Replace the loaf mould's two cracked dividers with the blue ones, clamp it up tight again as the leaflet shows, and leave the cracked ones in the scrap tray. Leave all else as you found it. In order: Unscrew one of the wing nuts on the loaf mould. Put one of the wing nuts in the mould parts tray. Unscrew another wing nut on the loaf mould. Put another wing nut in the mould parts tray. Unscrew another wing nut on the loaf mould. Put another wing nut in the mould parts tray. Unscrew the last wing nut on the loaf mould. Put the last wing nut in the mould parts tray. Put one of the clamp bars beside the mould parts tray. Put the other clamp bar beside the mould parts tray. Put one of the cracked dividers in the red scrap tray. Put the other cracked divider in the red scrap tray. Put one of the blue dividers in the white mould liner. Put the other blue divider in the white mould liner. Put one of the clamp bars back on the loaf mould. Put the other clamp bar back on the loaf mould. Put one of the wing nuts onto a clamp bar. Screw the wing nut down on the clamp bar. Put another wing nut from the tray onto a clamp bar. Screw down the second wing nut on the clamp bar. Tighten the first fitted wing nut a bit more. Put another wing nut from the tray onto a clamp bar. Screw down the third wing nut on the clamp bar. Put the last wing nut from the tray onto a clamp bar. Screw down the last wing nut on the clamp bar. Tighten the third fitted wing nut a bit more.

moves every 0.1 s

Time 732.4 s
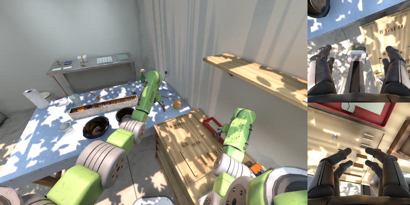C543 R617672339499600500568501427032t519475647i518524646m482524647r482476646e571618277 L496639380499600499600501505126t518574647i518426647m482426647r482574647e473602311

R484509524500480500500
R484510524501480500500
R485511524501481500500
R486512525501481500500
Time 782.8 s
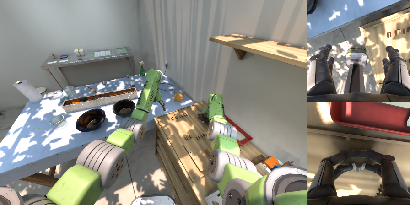C543 R605681383504600503555501416000t519492631i518504630m482522630r482478630e573606310 L497637380499600499600501505126t518574647i518426647m482426647r482574647e473601311

hold
hold
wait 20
R497496497502500497500
R495494494504500494500
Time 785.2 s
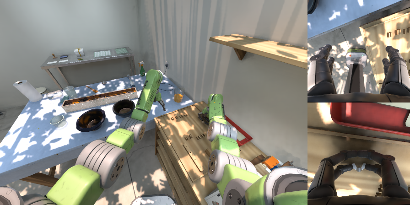C543 R605680383505600504555501416000t519492631i518504630m482522630r482478630e572608309 L497637380499600499600501505126t518574647i518426647m482426647r482574647e473601311

R492491490506501491500
R490488486507502489500
R486487482508502486500
R483486478508502485500
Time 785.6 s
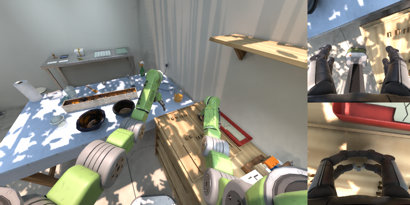C543 R602676379520597514553501415000t519492631i518504630m482522630r482478630e564620296 L497637380499600499600501505126t518574647i518426647m482426647r482574647e473601311

R481486476508502485500
R479487474509502484500
R477490472509502484500
R476494469508503484500
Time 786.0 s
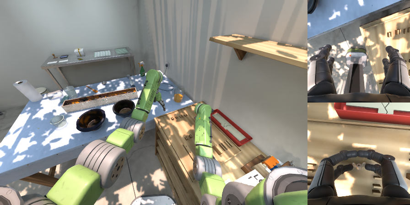C543 R595671369541587526551501414000t519492631i518504630m482522630r482478630e553632278 L497637380499600499600501505126t518574647i518426647m482426647r482574647e473601311

R475496468508503484500
R474497468508503484500
R474497467508502484500
R474497466508502483500
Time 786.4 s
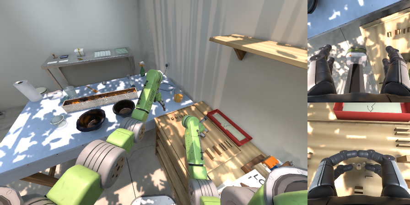C543 R585669356560573533548500412000t519492631i518504630m482522630r482478630e546639259 L497637380499600499600501505126t518574647i518426647m482426647r482574647e473600311

R474498465508503483500
R474498466508503484500
R474499467508502484500
R475499469508502483500
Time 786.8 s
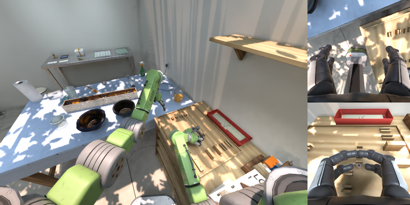C543 R575668342576553539546500411000t519492631i518504630m482522630r482478630e546641243 L497637380499600499600501505126t518574647i518426647m482426647r482574647e473601311

R476499471508503483500
R477500472508503483500
R479503474507503483500
R481505477507502483500
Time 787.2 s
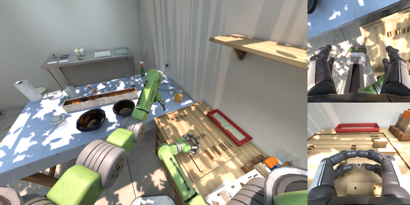C543 R566667331587529541543500409000t519492631i518504630m482522630r482479630e549642238 L497637380499600499600501505126t518574647i518426647m482426647r482574647e473601312

R484506481507502485500
R487506485506502486500
R490504490505502489500
R493502493503501492500
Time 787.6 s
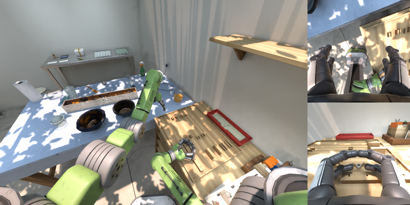C543 R561669325591508540541500409000t519492631i518504630m482521630r482479630e548644240 L497637380499600499600501505126t518574647i518426647m482426647r482574647e473601311

R496500496502501496500
R499500498
hold
hold
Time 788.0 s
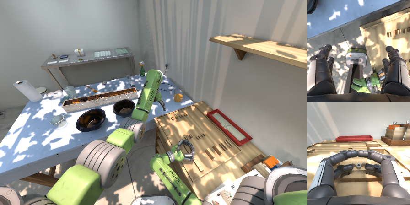C543 R560669324592504540540500408000t519492631i518504630m482521630r482479630e548644241 L497637380499600499600501505126t518574647i518426647m482426647r482574647e473601311

hold
hold
R500500499
hold
hold
R500499500
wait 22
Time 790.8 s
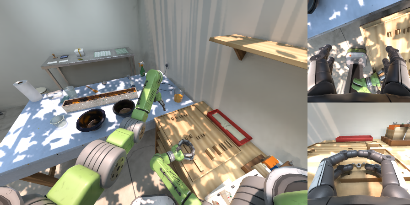C543 R560669324592504540540500408000t519492631i518504630m482521630r482479630e548644241 L497637380499600499600501505126t518574647i518426647m482426647r482574647e473601311

R496500497
R492500496
R490501495
R491502496
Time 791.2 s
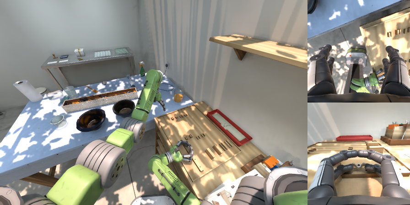C543 R558670323592504540540500408000t519492631i518504630m482521630r482479630e547644242 L497637380499600499600501505126t518574647i518426647m482426647r482574647e473601311

R494502497
R496502497
hold
hold
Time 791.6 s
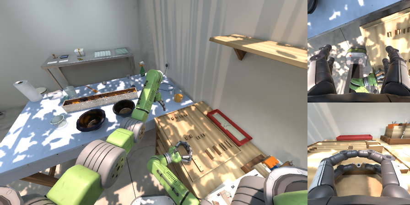C543 R556671322592504540540500408000t519492631i518504630m482521630r482479630e547644242 L497637380499600499600501505126t518574647i518426647m482426647r482574647e473601311

R500500499
hold
hold
hold
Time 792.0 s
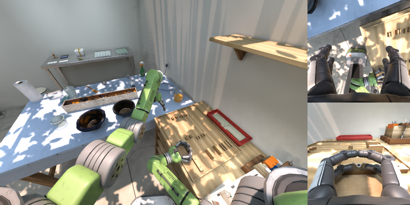C543 R556671322592504540540500408000t519492631i518504630m482521630r482479630e547644242 L497637380499600499600501505126t518574647i518426647m482426647r482574647e473601311

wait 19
Rt500498499i500501499m500499499r500501499
Rt500488502i500514501m500504500r500496500
Rt500480501i500525501m500509501r500491501
Rt500480501i500525500m500509501r500491501
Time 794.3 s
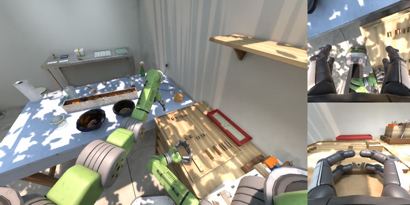C543 R556671322592504540540500408017t519481632i518514631m482524630r482476630e547644242 L497637380499600499600501505126t518574647i518426647m482426647r482574647e473601311

Ri500517500
Rm500503500
hold
Ri500501500r500499500
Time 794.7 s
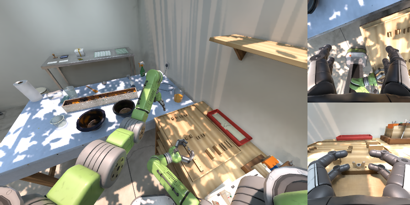C543 R556671322592504540540500408047t519468632i518531631m482531631r482470630e547644242 L497637380499600499600501505126t518574647i518426647m482426647r482574647e473601311

Rt500501499
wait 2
R499498499 L499497498
R499492499e499492501 L499491498e500492500
R500483499e499483501 L499483498e500484500
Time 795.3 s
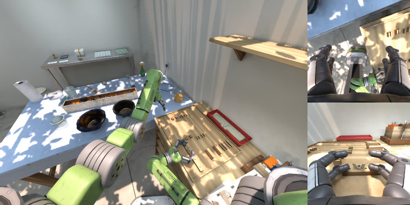C543 R556670322592504540540500408046t519469631i518531631m482531631r482469630e547645242 L497637380499600499600501505126t518574647i518426647m482426647r482574647e473601311

R500477499e499478501 L499476498e500478500
R499476499e499479501 L499475497e500478501
R499478499e499481501 L499478497e500479500
R500485499e499483502 L499485498e499483499
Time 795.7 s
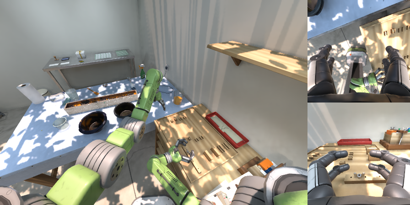C543 R556670323592504540540500408046t519469631i518531631m482531631r482469630e547645242 L497636380499600500600501505126t518574647i518426647m482426647r482574647e473601312

hold
hold
hold
hold
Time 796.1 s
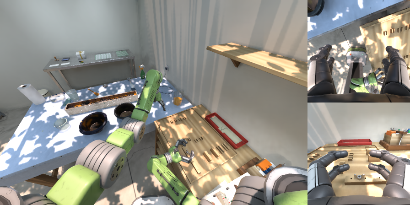C543 R556671322592504540540500408046t519469631i518531631m482531631r482469630e547644242 L497637380499600499600501505126t518574647i518426647m482426647r482574647e473601311

hold
R499499498501502502500
R498498499502505506500
R498498500504508510500
R498497500505510513500
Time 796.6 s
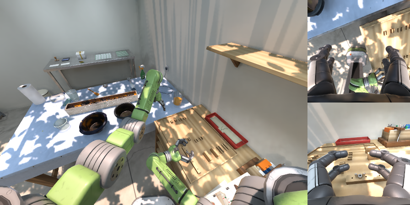C543 R556671323593510534534505406046t519469631i518531631m482531631r482469630e545644244 L497637380499600499600501505126t518574647i518426647m482426647r482574647e473601312

R499497500506511514500
R500497500506512514500
R500498500506512514500
R499498500506511514500
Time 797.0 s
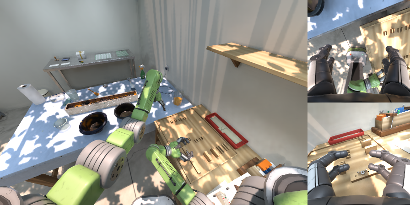C543 R556670322594527520515518403046t519469631i518531631m482531631r482469630e542642248 L497637380499600499600501505126t518574647i518426647m482426647r482574647e473601311

R499498500506511514500
R500498500506511514500
R500498500505512515500
R499498500505511515500
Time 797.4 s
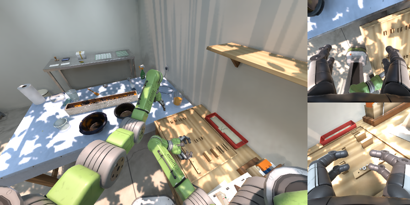C543 R556671322589545508495527404046t519469631i518531631m482531631r482469630e541640252 L497637380499600499600501505126t518574647i518426647m482426647r482574647e473601311

R500497499506511514500
R501497499506511513500
R500498499506512514500
R500498499506512514500
